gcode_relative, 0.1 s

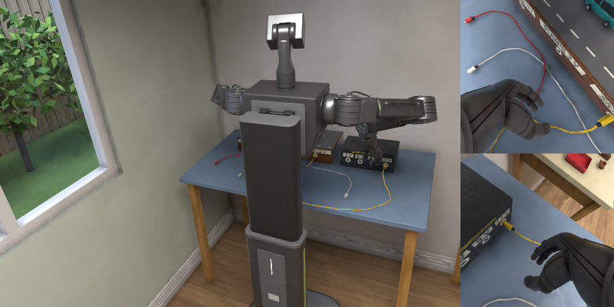R 467 -230 915, 15 42 -90, -2 -91 -42, 27, tips 13 19 105, 20 59 105, 5 59 105, -8 34 55, -18 33 50. L 466 156 909, 17 -65 -74, 2 -75 66, 28, tips 12 -18 105, 20 -60 105, 5 -59 105, -8 -34 55, -18 -33 50. Base. Camera -1128 -481 1806, 75 47 -46, 48 -87 -11

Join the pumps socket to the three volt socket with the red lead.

T2 G91 G1 X0.0 Y0.0 Z0.0 A0.0 B0.0 C0.0 S27.9
M100 (base) -0.6 26.8 0.1
